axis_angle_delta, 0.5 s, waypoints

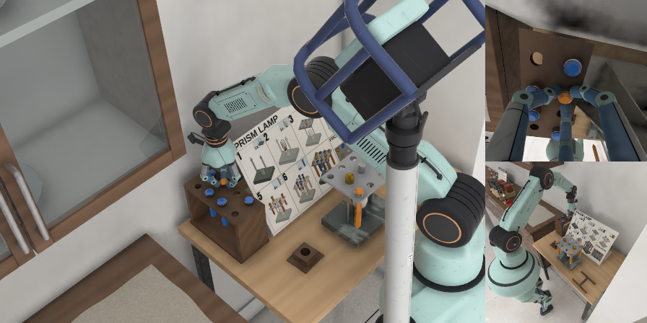R 577 203 937, 0 0 -100, -21 -98 0, 20, tips 0 -18 146, 14 8 146, -18 10 146. Base. Camera -539 819 2231, 61 -38 -70, -59 -80 -9

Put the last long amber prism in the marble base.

position: -0.1 -0.1 1.3; gripper: 0.4; thumb: 0.0 1.1 -0.4; index: -1.3 -0.7 -0.7; middle: 1.5 -0.9 -0.8
base: 0.0 0.0 0.0
